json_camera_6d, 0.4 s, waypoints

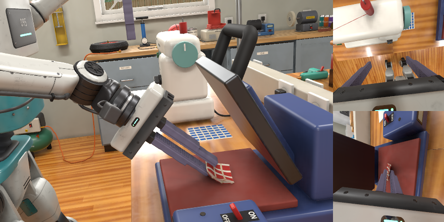R 73 96 592, 82 56 12, -57 77 28, 12. L -109 -236 1002, 9 95 29, 11 28 -95, 128. Camera 348, -9 -95 -29
{"right": {"position": [0.073, 0.096, 0.592], "rotation": [-0.062, 0.303, -0.951, -0.567, 0.773, 0.284], "gripper": 0.012}, "left": {"position": [-0.109, -0.236, 1.002], "rotation": [0.990, -0.118, 0.080, 0.111, 0.284, -0.953], "gripper": 0.128}}

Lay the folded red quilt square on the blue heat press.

{"right": {"position": [0.061, 0.094, 0.592], "rotation": [-0.063, 0.303, -0.951, -0.567, 0.774, 0.284], "gripper": 0.018}, "left": {"position": [-0.109, -0.236, 1.002], "rotation": [0.990, -0.118, 0.080, 0.111, 0.284, -0.953], "gripper": 0.128}}
